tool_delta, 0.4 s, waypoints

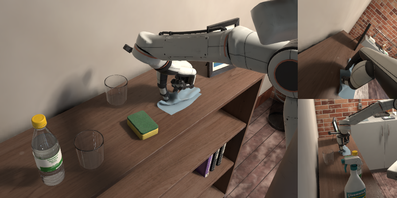R 103 658 875, 4 100 4, 70 -6 71, 13, tips 21 42 176, 22 90 178, 9 62 106, -14 57 94, -30 55 85. Camera 1631, 2 62 79, 100 -3 0

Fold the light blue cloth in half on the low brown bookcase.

R500490498482500500487t502517496i502486496m500500492r500501493l501502493
